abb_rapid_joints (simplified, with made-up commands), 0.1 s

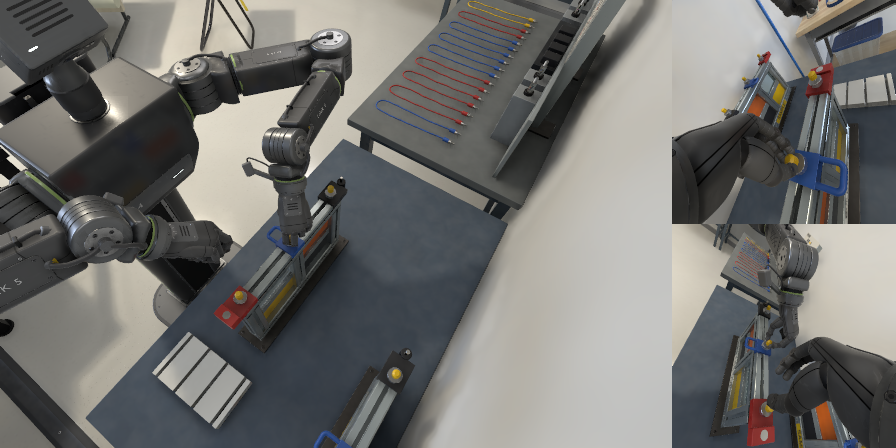R joints 139 51 -113 136 108 -46 25, 353 -62 392, 0 0 -100, 51 86 0, 26, tips 12 20 105, 20 58 106, 6 59 105, -9 34 55, -18 33 50. L joints 96 55 -91 133 77 -61 39, 409 86 290, -6 0 -100, -70 71 4, 7, tips 13 -28 105, 20 -50 106, 5 -47 106, -8 -36 47, -18 -35 43. Torso joints 722. Base. Camera 684 -175 965, -27 44 -86, 83 55 2
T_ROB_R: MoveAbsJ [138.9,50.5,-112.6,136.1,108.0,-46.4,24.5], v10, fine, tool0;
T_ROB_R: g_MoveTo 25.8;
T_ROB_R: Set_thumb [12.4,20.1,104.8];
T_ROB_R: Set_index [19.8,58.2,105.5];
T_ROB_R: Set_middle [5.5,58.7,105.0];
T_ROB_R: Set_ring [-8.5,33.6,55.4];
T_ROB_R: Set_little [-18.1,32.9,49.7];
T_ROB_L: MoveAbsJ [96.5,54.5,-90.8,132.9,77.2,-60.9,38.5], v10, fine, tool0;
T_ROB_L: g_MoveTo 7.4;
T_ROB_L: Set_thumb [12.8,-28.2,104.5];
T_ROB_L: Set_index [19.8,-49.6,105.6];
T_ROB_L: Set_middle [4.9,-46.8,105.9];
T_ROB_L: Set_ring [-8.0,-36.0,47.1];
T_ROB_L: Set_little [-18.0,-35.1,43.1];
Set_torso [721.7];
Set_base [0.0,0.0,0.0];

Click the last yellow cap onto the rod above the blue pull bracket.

T_ROB_R: MoveAbsJ [138.9,50.6,-112.7,136.2,107.9,-46.4,24.6], v10, fine, tool0;
T_ROB_R: Set_thumb [12.4,19.6,104.4];
T_ROB_R: Set_ring [-8.6,33.6,55.2];
T_ROB_R: Set_little [-17.9,33.0,49.7];
T_ROB_L: MoveAbsJ [96.7,54.5,-90.5,132.8,77.7,-61.1,38.4], v20, fine, tool0;
T_ROB_L: g_MoveTo 8.1;
T_ROB_L: Set_thumb [12.8,-27.2,104.5];
T_ROB_L: Set_index [19.8,-50.6,105.6];
T_ROB_L: Set_middle [4.9,-47.8,105.9];
T_ROB_L: Set_ring [-8.1,-36.2,46.9];
T_ROB_L: Set_little [-17.7,-34.9,43.5];
